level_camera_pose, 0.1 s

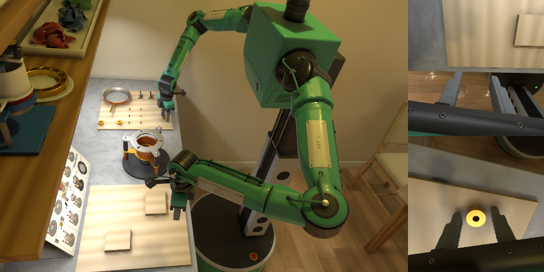R -69 991 1281, 0 100 0, 52 0 -86, 44. L 30 814 569, 0 100 0, 2 0 100, 42. Base. Camera 1015, 9 65 76, 99 -14 0
R483748570500600500552500414044 L508703392500600500502500600042 B500500500

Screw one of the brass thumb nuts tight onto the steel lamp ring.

R483748570500600500552500414004
